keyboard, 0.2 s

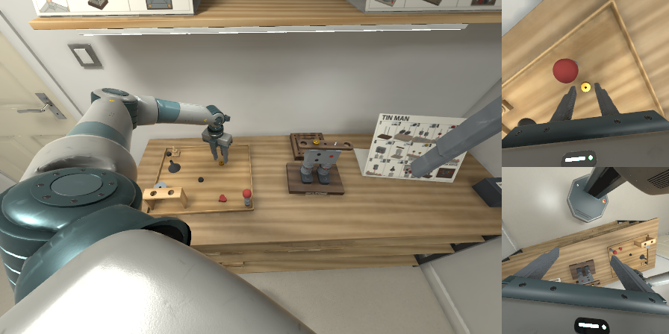R 297 222 145, -18 98 8, -92 -19 35, 128. L -151 744 653, 0 100 0, 93 0 -37, 46. Base. Head 36 51. Camera 1582, 0 78 63, 100 0 0

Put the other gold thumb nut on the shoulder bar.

L> d1 f5 s2
